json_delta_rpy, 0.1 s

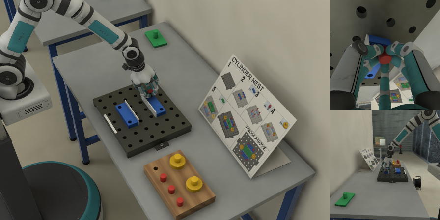R 564 -220 82, 26 -12 -96, 78 -56 28, 19, tips 0 -18 146, 16 -5 146, 10 14 146, -11 14 146, -17 -5 146. Base. Camera -126 -1420 1372, 38 59 -71, 84 -54 0

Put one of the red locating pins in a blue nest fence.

{"arm": {"grip": 0.07, "thumb": {"thumb_x": 0.0, "thumb_y": -13.7, "thumb_z": 7.7}, "index": {"index_x": 17.5, "index_y": -4.7, "index_z": 10.5}, "middle": {"middle_x": 9.6, "middle_y": 14.4, "middle_z": 10.0}, "ring": {"ring_x": -11.0, "ring_y": 15.0, "ring_z": 10.9}, "little": {"little_x": -17.5, "little_y": -6.8, "little_z": 11.4}}}
